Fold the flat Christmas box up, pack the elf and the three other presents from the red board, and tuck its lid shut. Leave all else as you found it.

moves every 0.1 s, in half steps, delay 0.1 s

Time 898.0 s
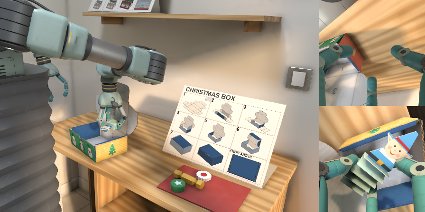C518 R452606504501600499401501515041t500469646i524514646m476514646e491535448 L385587541525597498427520565066t500541647i536480647m465480647e301526537

R485506514
hold
hold
hold
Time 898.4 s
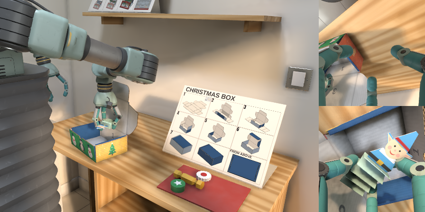C518 R449608507501600500401501515041t500469646i524514646m476514646e489536450 L385587541525597498427520565066t500541647i536480647m465480647e301526537

hold
hold
hold
R501498495
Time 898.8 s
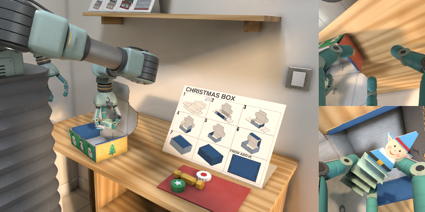C518 R449608507501600500401501515041t500469646i524514646m476514646e489536450 L385587541525597498427520565066t500541647i536480647m465480647e301526537

hold
hold
hold
hold
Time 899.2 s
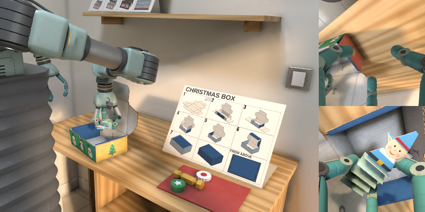C518 R449608507501600500401501515041t500469646i524514646m476514646e489536450 L385587541525597498427520565066t500541647i536480647m465480647e301526537

R501534497
R501572497
R501602495
R500602496
R500578496
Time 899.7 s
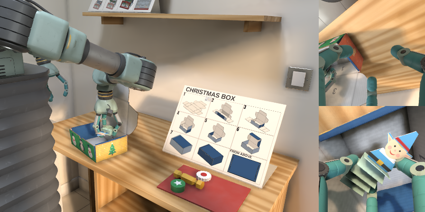C518 R449617507500600499401500515041t500469646i524514646m476514646e486542449 L385587541525597498427520565066t500541647i536480647m465480647e301526537

R501552497
R501528497i499497499m503494498
R501520497
R501512497
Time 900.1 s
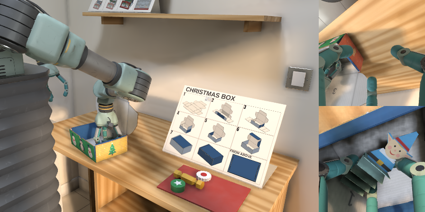C518 R449629507500600500401501515041t500469646i524514646m476514646e482550448 L385587541525597498427520565066t500541647i536480647m465480647e301526537

R501504497500502500500t500506499m502495499
R498498501500516500500t500502500i500499500m501498500
R493496504500530500500t500499500i501501500m499500500
R492498507502542499500t500498499i502502500m498501500
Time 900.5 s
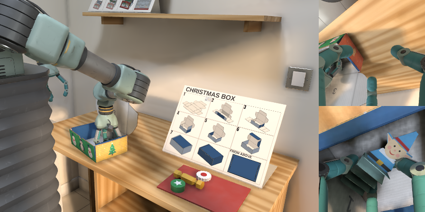C518 R449631507500600499402501519042t500468647i523513646m476514646e481551448 L385587541525597498427520565066t500541647i536480647m465480647e301526537

R491498508502542499500t500497499i504502500m497502500
R494498506500532500500t500496500i505502500m496502500
Rt500487500i513507500m488507500
Rt500481501i518511501m482510501
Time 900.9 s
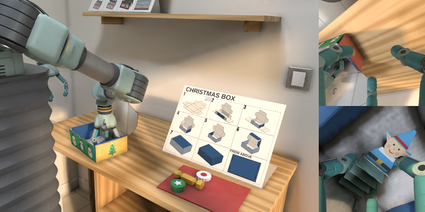C518 R448631508501600500409501540051t500464646i528516646m472516646e480551449 L385587541525597498427520565066t500541647i536480647m465480647e301526537

Rt500486500m481510500
Rt500494500m484508500
Ri504502500m489506499
R500492496m499501500
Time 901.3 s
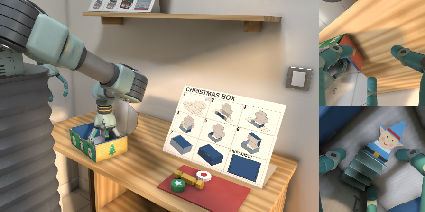C518 R448631509500600499409501542088t500448646i543525647m454526646e480551449 L385587541525597498427520565066t500541647i536480647m465480647e301526537

R500464496i502501500m503498500
R502430496m504498501
R502404496
R501400495
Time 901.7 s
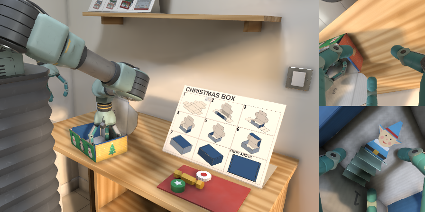C518 R448626508501600499409501541090t500448646i545526647m453527646e482548450 L385587541525597498427520565066t500541647i536480647m465480647e301526537

R507418484500498500500
R516438472500494500500
R535454449500490500500t500504500i495497500m505497500
R553458429500488500500t500503500i497498500m503499500
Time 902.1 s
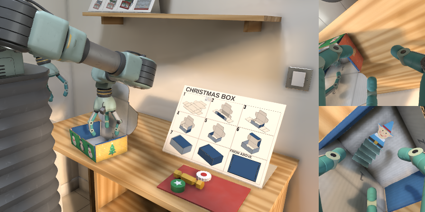C518 R449612507501600500408501540089t500448646i545526647m454527647e488539449 L385587541525597498427520565066t500541647i536480647m465480647e301526537

R568460408500484500500t500505500i496498500m504498500
R577462395500478500500t500502500
R584470391498474501500t500505500i493496499m507496499e567484386
R590482393498472501500t500505500i496497500m504497500
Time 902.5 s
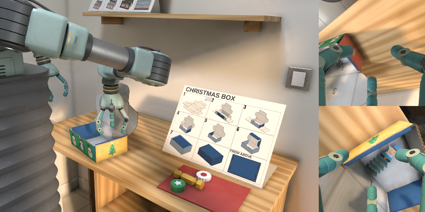C518 R459605493501600500405501532080t500453647i541524647m458525647e499534436 L385587541525597498427520565066t500541647i536480647m465480647e301526537

R596496396498476501500t500501500i499499500m501499500
R604504401500482500500t500505499i495497499m505497499
R606514404t500501500i499500500m501500500
R605518407500496500500t500504500i495498500m505497500
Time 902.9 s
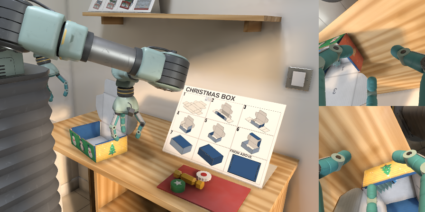C518 R475604476500600500402500518070t500457646i537521646m462522647e508532414 L385587541525597498427520565066t500541647i536480647m465480647e301525537

R605522407t500499501i501501501m499500501
R607522406i502501500
R607522406m498501500
R608524408
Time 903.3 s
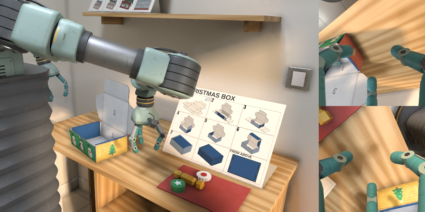C518 R496608458500600500401500516068t500458647i536521647m464521647e512530389 L386587541525597498427520565066t500541647i536480647m465480647e301526537

R609526409
R604530412
R588530424
R566526442
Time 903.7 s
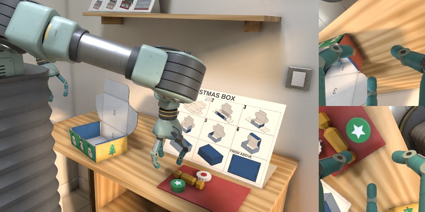C518 R514613443500600500401500516069t500458647i537522646m463521647e511527376 L386587541525597498427520565066t500541647i536480647m465480647e301526537

R538518466
hold
hold
hold
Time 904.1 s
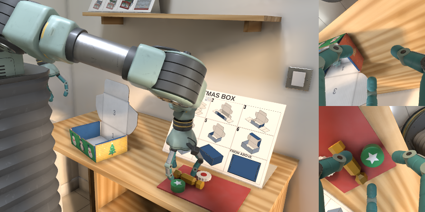C518 R521616437500600500401500516069t500458647i537522646m463521647e510527373 L386587541525597498426520565066t500541647i536480647m465480647e301526537

hold
R499496498
R499500498
R494516501
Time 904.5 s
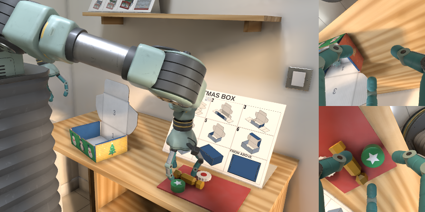C518 R521616437500600500401500516069t500458647i537522646m463521647e510527373 L386587541525597498427520565066t500541647i536480647m465480647e301526537

R489536504
R489552504500502500500
R493558504
R497550499
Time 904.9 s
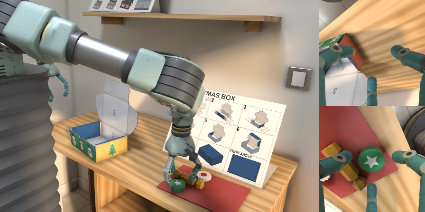C518 R520623438500600500401500516069t500458647i537522646m463521647e510530375 L386587541525597498427520565066t500541647i536480647m465480647e301526537

R497540499
R499522498
hold
hold
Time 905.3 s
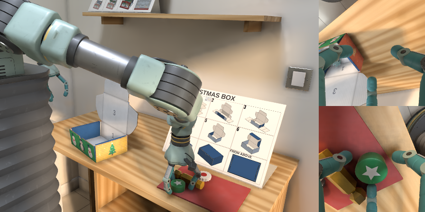C518 R520630438500600500401500517069t500458647i537522646m463521647e509534377 L386587541525597498427520565066t500541647i536480647m465480647e301526537

Rt500505500i497498501m504498500
Rt500506500i496498500
Ri496497500m505498500
Rt500503499i497498499m503498499
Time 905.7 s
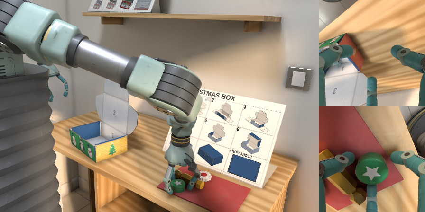C518 R520630438500600500401500517061t500463647i534520647m467519647e509535378 L386587541525597498426520565066t500541647i536480647m465480647e301526537

Rt500507498i492496498m508495498
Rt500506500i496498500m504497500
Ri497498501m503498501
Rt500503501i498498501m503499501
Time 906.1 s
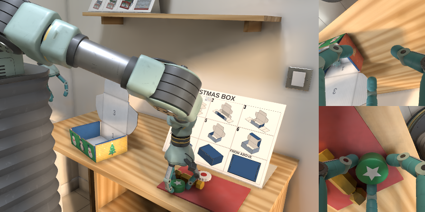C518 R520630438500600500401500517048t500469647i529517646m472516647e509535378 L386587541525597498426520565066t500541647i536480647m465480647e301526537

Rt500505500i497498500m504498500
Rt500501500i496498500m505498500
Rt500503499i496498499m504498499
Rt500507497i491495496m509494496
Rt500512495i486492494m514492494
hold
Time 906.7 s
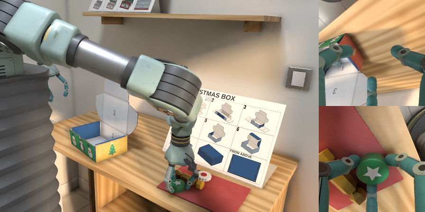C518 R520630438500600500401500517044t500471646i527516646m474515646e509535378 L386587541525597498427520565066t500541647i536480647m465480647e301526537

R497496499t500511496
R497486499m513492495
R497470499
R497438499
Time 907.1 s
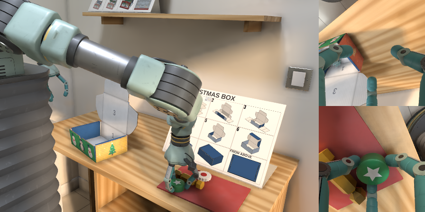C518 R520628438500600500401500517043t500472646i527516646m475515646e509534377 L386587541525597498427520565066t500541647i536480647m465480647e301526537

R497416499
R497428499
R497458499
hold
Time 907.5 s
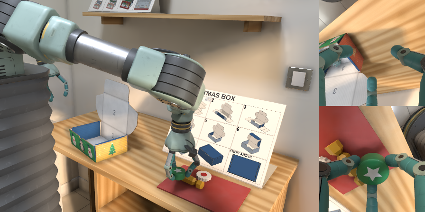C518 R520617438500600500401500517043t500472646i527516646m475515646e510529374 L386587541525597498427520565066t500541647i536480647m465480647e301526537

hold
hold
hold
hold
hold
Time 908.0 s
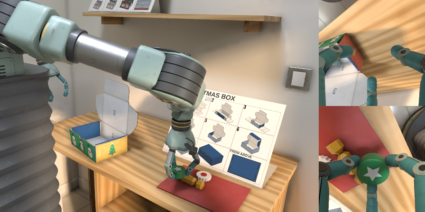C518 R520617438500600500401500517043t500472646i527516646m475515646e510528374 L386587541525597498427520565066t500541647i536480647m465480647e301526537

R496498500
hold
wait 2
R487486505500504500500
R472476515500510500500
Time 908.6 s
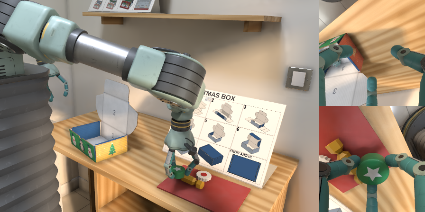C518 R520617438500600500401500517043t500472646i527516646m475515646e510528374 L386587541525597498427520565066t500541647i536480647m465480647e301526537

R448468534500516500500
R427464546500522500500
R409462562500528500500
R398462568500532500500
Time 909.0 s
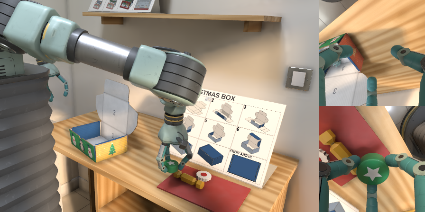C518 R513613443500600500403500524043t500472646i527516646m475515646e511528377 L386587541525597498426520565066t500541647i536480647m465480647e301526537

R393464574500534500500
R392466572500536500500e504508593
R390468573500538500500
R391470575500538500500
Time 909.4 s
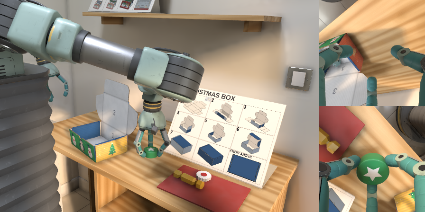C518 R495607455500600500410500543043t500472646i527516646m475515646e512530388 L386587541525597498426520565066t500541647i536480647m465480647e301526537

R389476576500540500500
R390480577500544500500t500510497i487492495m513491494
R391488579500546500500
R395494582500546500500
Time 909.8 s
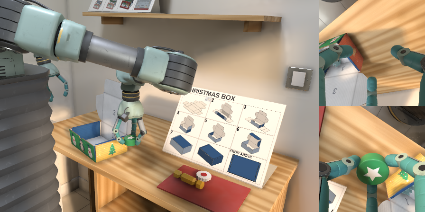C518 R477603468501600500422501563043t500472646i527516646m475515646e510531408 L386587541525597498427520565066t500541647i536480647m465480647e301526537

R396500583501546502500
R397502585501548502500
R399504584501548502500
R399506584500548500500
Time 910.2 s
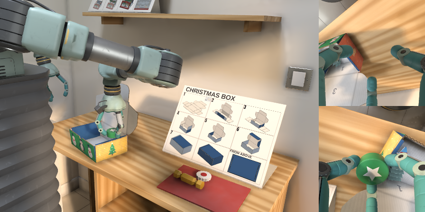C518 R459603482500600500442500581043t500471646i527515646m475514646e503533429 L385587541525597498427520565066t500541647i536480647m465480647e301526537

R399510584500546500500e420514611
R399512584500546500500e414516602
R412518571501540502500e420522581
R432518554503530501500e434518561
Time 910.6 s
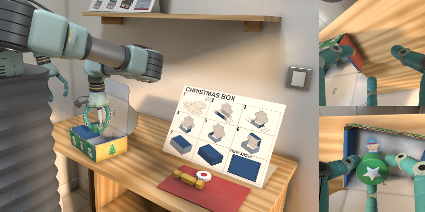C518 R439606499500600499470501595043t500471646i527515646m475514646e487535453 L385587541525597498427520565066t500541647i536480647m465480647e301526537

R462514530503518501500e458518532
hold
R497500499
hold
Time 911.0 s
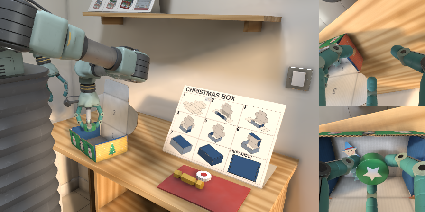C518 R432608505500600499480501598043t500471646i527515646m475514646e482537456 L385587541525597498427520565066t500541647i536480647m465480647e301526537

hold
hold
hold
hold
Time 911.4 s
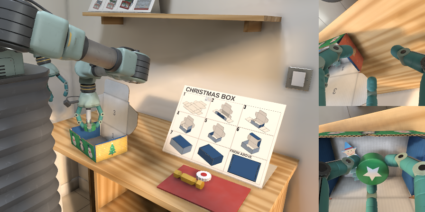C518 R433608505500600500481500598043t500471646i527515646m475514646e482537456 L385587541525597498427520565066t500541647i536480647m465480647e301526537

R502496496
hold
hold
hold
